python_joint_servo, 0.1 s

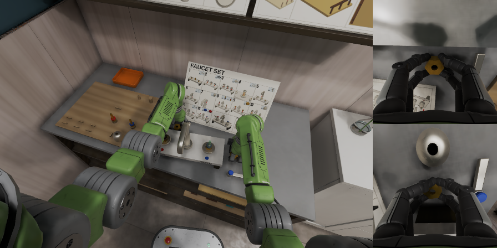R joints -3 -9 45 61 41 -119 -131, 491 -179 817, 0 0 -100, -99 10 0, 0, tips 20 -3 141, 18 7 143, -18 12 145, -18 -19 147. L joints -9 35 15 33 148 102 61, 625 112 815, 0 0 -100, 10 99 0, 13, tips 19 13 146, 18 -16 146, -18 -15 146, -18 14 146. Torso joints 763. Base. Head 6 55. Camera 105 7 1599, 57 6 -82, 10 -99 0
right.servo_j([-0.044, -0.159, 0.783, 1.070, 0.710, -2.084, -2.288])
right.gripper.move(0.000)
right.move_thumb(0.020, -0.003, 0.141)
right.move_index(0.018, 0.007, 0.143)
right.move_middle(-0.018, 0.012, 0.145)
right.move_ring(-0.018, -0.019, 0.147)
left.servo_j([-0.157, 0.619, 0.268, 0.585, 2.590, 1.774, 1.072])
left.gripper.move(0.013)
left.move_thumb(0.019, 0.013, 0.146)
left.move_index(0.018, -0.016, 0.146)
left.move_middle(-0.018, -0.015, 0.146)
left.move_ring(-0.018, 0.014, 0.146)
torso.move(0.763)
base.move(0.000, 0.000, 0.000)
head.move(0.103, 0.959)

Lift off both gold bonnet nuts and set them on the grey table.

right.servo_j([-0.046, -0.154, 0.776, 1.066, 0.705, -2.075, -2.291])
right.move_thumb(0.019, -0.010, 0.143)
right.move_index(0.018, 0.004, 0.141)
right.move_middle(-0.018, 0.005, 0.141)
right.move_ring(-0.018, -0.004, 0.141)
left.servo_j([-0.157, 0.628, 0.259, 0.578, 2.593, 1.768, 1.085])
left.gripper.move(0.000)
left.move_thumb(0.019, 0.012, 0.146)
left.move_index(0.018, -0.015, 0.146)
left.move_middle(-0.018, -0.013, 0.146)
left.move_ring(-0.018, 0.013, 0.146)
head.move(0.102, 0.959)
